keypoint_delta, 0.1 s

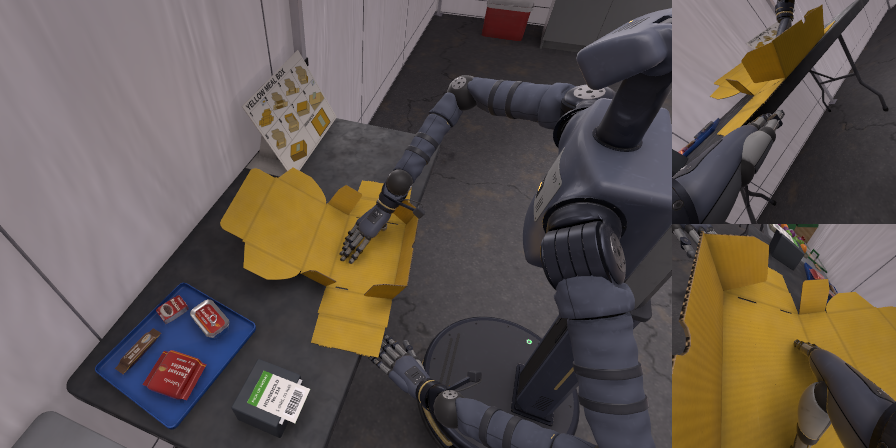R 84 1006 830, 1 100 2, -80 2 -60, 96, tips -20 -27 105, 26 141 101, 3 154 102, -12 144 99, -33 115 94. L 139 1077 463, -17 95 26, 53 31 -79, 30, tips 55 -104 74, 27 -144 96, 4 -154 102, -17 -145 97, -40 -122 86. Base. Camera 1759, -2 73 68, 100 3 0

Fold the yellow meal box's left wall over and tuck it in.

R501513500509497500509504501t507502505i500499501m501490510r500500501l500500500 L499500500497500504502502497t500499500i500500500m500500500l500500500 B500500500
